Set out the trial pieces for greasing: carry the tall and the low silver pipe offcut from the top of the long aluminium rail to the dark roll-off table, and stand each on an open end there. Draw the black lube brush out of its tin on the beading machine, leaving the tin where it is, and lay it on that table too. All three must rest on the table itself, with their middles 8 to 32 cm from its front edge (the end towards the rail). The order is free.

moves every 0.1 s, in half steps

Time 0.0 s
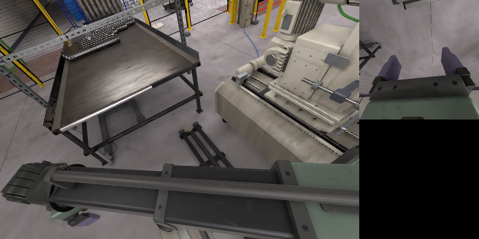C549 R410614277500600500547500412094e434565274

hold
R500500498
R499500486500494502500
R499500466502484504500
R500500442506476508500
R503500420506468510500
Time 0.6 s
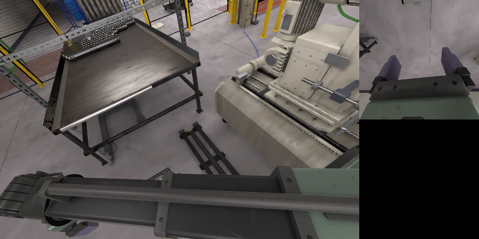C549 R409614270497600502556503417094e436565267

R506498400508458512500
R509496382511448516500
R518496363513438517500
R528492347513432519500
R539490334515426521500
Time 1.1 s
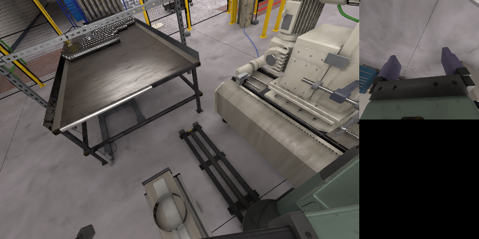C549 R413612235479598507588522458094e448565235

R551488324517420523500
R567484317519414527500
R583480317521410529500
R599476316523408531500
R615474319523408533500
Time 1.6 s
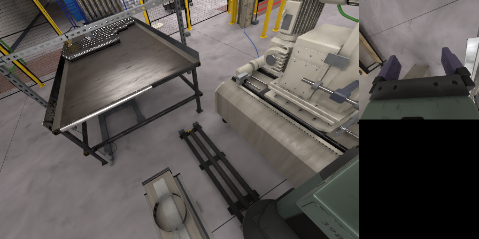C549 R433608184452588498579544542094e478565197

R629470329522408537500
R640468340522408539500
R650466352522410541500
R657466368520414541500
R661464385518420543500
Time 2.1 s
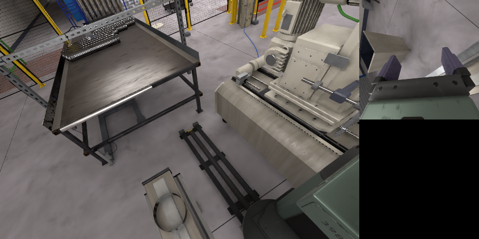C549 R472599141437570467500543590094e519565177

R660464403516424543500
R655468422514430541500
R646468436510436540500
R634472451507444536500
R619474463505452532500
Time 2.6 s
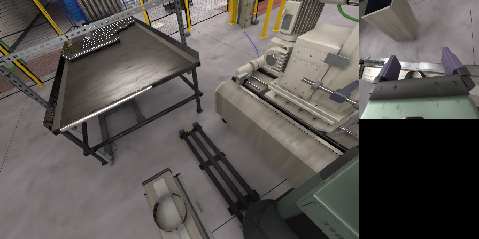C549 R514590120443552436434517573094e551565174

R599478474503460528500
R581482483501468522500
R562486489501476516500
R538492494500484510500
R516496497500492504500
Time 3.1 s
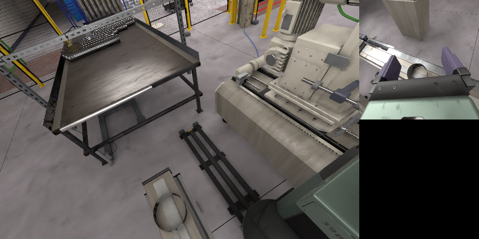C549 R534586116453543423415500552094e564565177

hold
hold
hold
R500504500
R500514500e500514500
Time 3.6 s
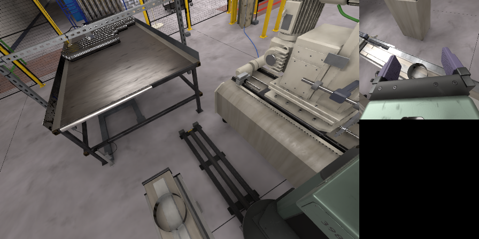C549 R535587116454543423414500552094e564565177

R500526500e500526500
R500536500e500536500
R500544500e500540498
R500550500e500542498
R500556500e498542496
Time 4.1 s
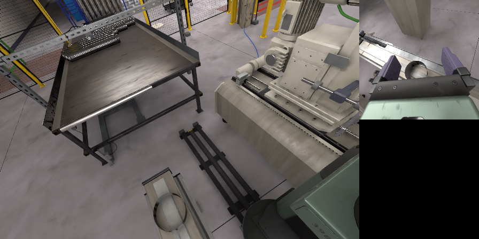C549 R535598116454544423414500552094e564575177

R500554500e500542498
R500548500496500502500e500542500
R500550500e500542500
R500550500e500542498
R500548500e500542500
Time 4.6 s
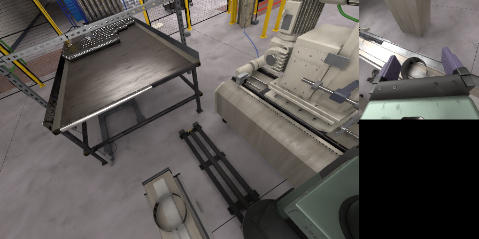C549 R535611116454545423414500552094e564587177

R500548500e500542500
R500548500e500542500
R500552500e500542498
R500550500e500542498
R500550500e500542498
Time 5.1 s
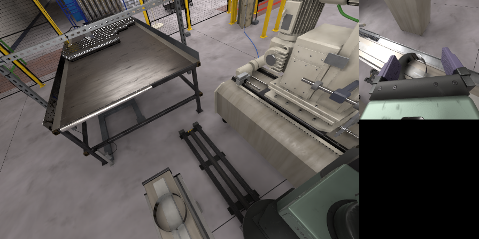C549 R535623116454545423414500552094e564600177

R500550500e500542500
R500550500e500542498
R500550500e500542500
R500548500e500542500
R500546500e500542500
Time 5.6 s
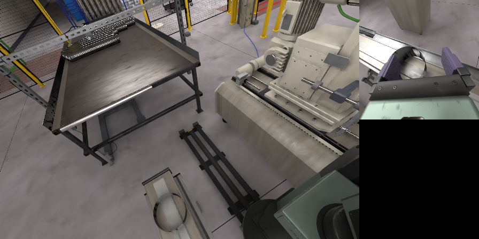C549 R535635116454544423414500552094e564612177

R500540500e502542502
R500530500e502534502
R500518500e500520500
hold
hold
R500500500502500500460
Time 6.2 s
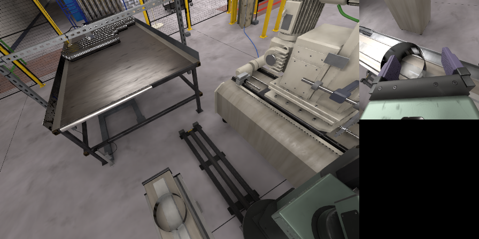C549 R535641116454543423414500552094e564620178

R496508494506500498460
R489518486510500494460
R483526483516502491500
R481530481518502489500
R483528483516502489462
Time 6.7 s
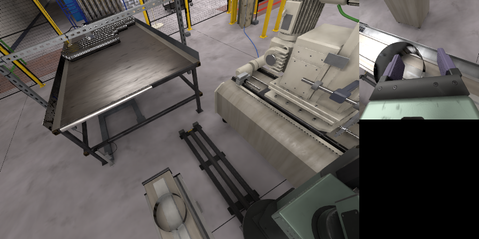C549 R532645113455552427415500552076e560620171

R488522488514500491500
R496512494508500496500
hold
hold
R500500500500500500460
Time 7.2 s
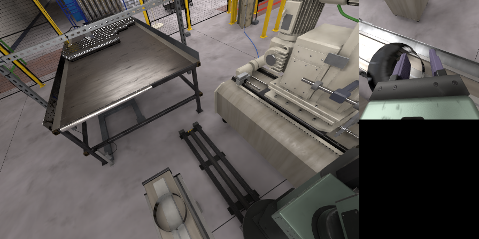C549 R530649110458560432415500552045e558620168

R500500500500500500460
R500500500500500500469
hold
hold
hold
hold
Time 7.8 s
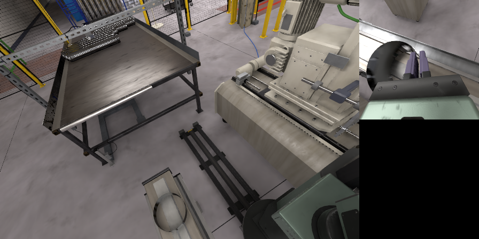C549 R530649110458560432415500552007e558620168

hold
R500494500
R500482500e500482502
R500466502e500468502
R500454500e500458502
R500448500e502456504
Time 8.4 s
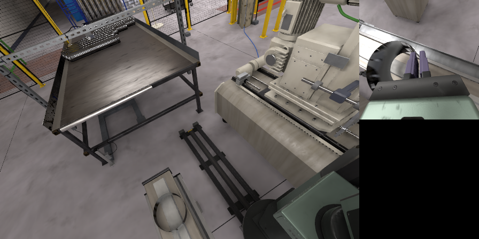C549 R530642110458559432415500552007e558613168

R500450500e500458502
R500458500e500458500
R500474500e498472498
hold
hold
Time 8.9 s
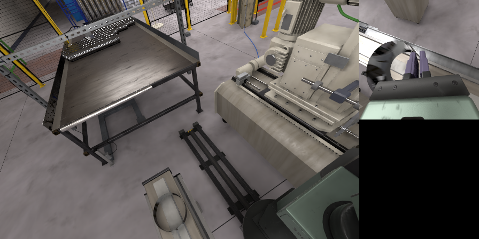C549 R530634110458560432415500552007e558605168

hold
hold
hold
B500498497
B500495491
B500492483
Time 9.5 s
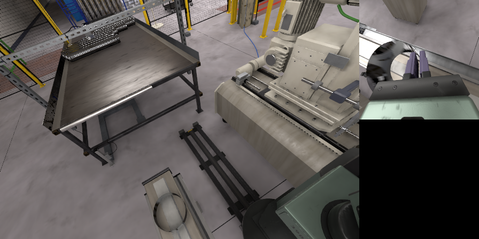C549 R526634113456560433416500554007e556605169

B500488477
B500484471
B501480464
B502477458
B503473453
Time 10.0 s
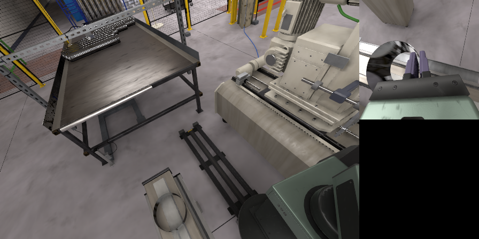C549 R502634133448560439424500565007e541605183

B504469448
B506466443
B508462438
B510459434
B514456430
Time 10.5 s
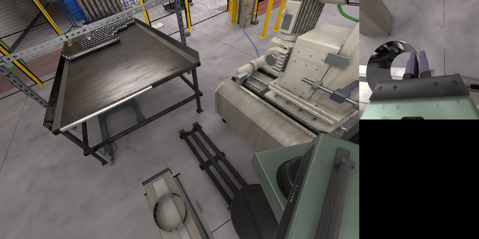C549 R462634177435560453441500581007e513605215

B518454426
B522453423
B525452421
B528452420
B533452419
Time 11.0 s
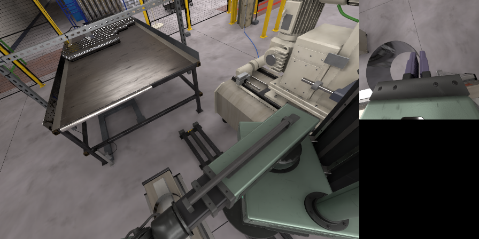C549 R419634245424560475468500595007e481605265

B536454418
B539456418
B541460418
B543463419
B544467421
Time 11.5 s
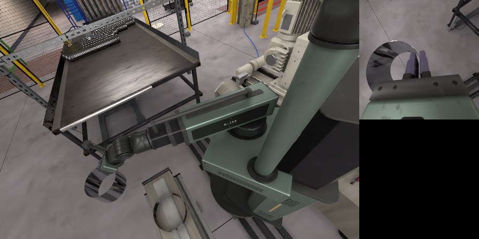C549 R389634323420560500500500600007e454605324

B544471423
B543474425
B542479428
B541483431
B538486435
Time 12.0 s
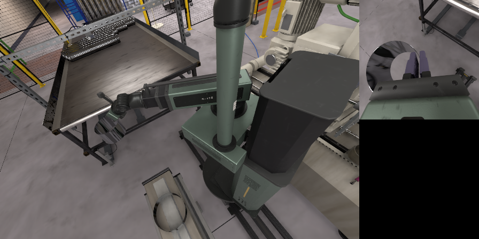C549 R377634394423560522528500596007e440605377

B534490440
B531492445
B528494450
B525496456
B521497462
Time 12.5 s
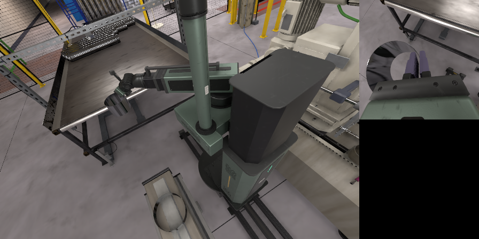C549 R377634440429560537546500589007e436605413

B517499468
B513500473
B510499480
B507499487
B503500493
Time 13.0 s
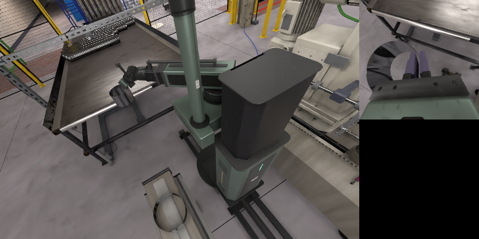C549 R379634457432560543553500585007e436605428

hold
hold
hold
R500500502
R505498516500504500500
R509498536500506502500
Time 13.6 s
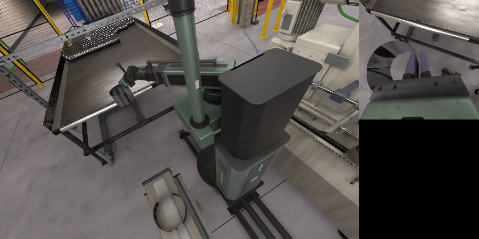C549 R380634459433559544554500584007e436605429

R514498559500510502500
R519498581500516502500
R524496595502518502500
R528496603502520502500
R530496605502520502500
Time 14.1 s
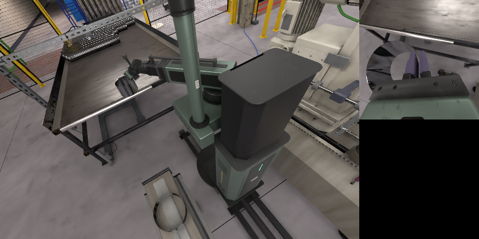C549 R386633481438558553565500576007e438605444

R530496605502520502500
R532496605502520502500
R532496605502520502500
R532496605502518502500
R532496605502518502500
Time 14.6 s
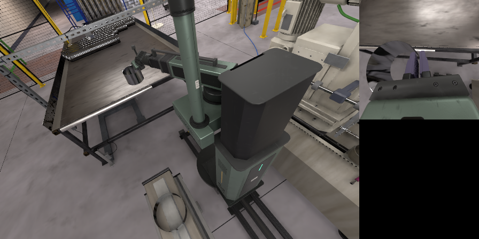C549 R394632511448556564578500563007e440605464

R532494605502518502500
R532494603502518502500
R530496597502516502500
R526496587502514500500
R521496565502510500500
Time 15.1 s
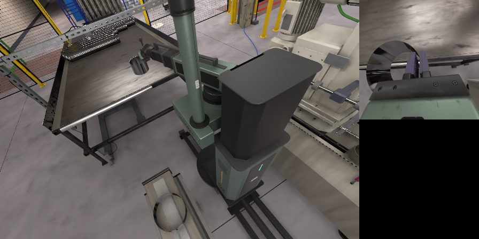C549 R403631538458555572586500550007e441605485

R514496543502506500500
R507498522
hold
hold
hold
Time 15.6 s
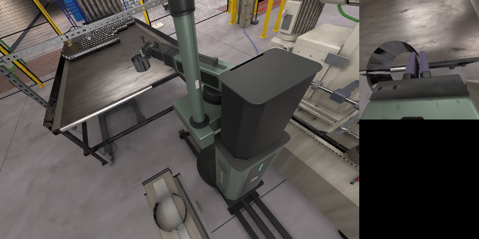C549 R405631544460554574588499548007e441605489

R500506500e500506500
R500516500500500502500e500518500
R500530500e500532500
R500542500e500540500
R500552500e498544502
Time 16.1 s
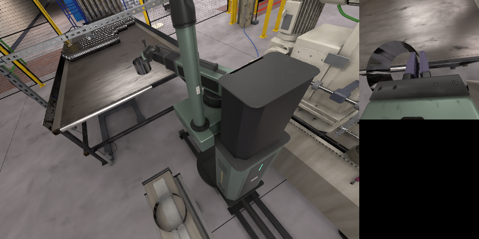C549 R405639544459554574588500548007e442611489

R500556500e498544504
R500554500e498542502
R500550500e500542500
R500550498e500542500
R500548498e500542500
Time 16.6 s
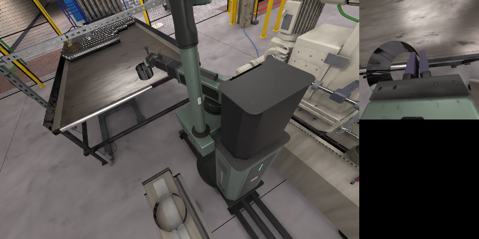C549 R405651544460555573588500548007e441624490

R500550500e500542500
R500550500e500542502
R500550500e500542500
R502550500e500542500
R502550500e500542500
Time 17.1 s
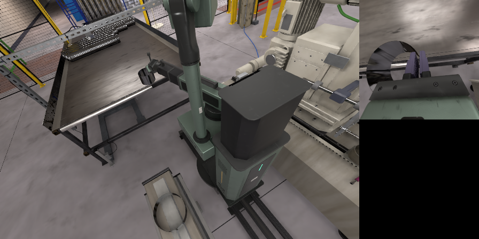C549 R405664544460555573588500548007e441636490

R500546500e500542498
R500536500e500542496
R500520500e500526498
hold
hold
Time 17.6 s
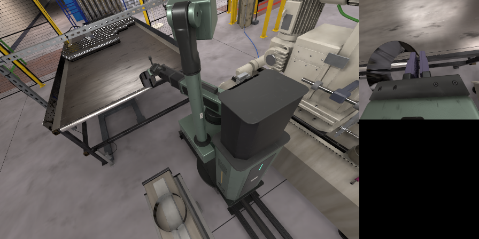C549 R405670544459554574588500548007e442644489

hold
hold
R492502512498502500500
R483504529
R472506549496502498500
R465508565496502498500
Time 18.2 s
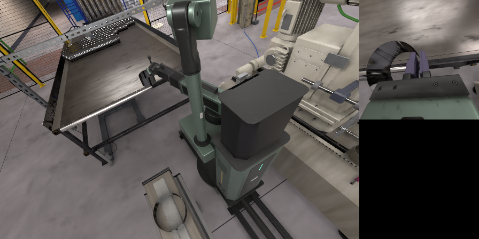C549 R401671550461555574588500547007e437644496

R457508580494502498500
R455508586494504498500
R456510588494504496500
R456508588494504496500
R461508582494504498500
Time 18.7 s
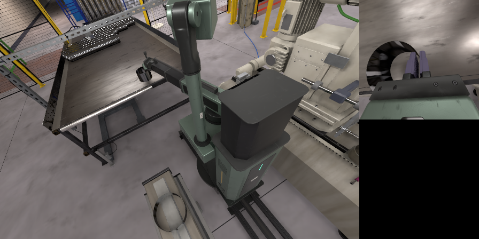C549 R389674574465561572590500544007e422644520

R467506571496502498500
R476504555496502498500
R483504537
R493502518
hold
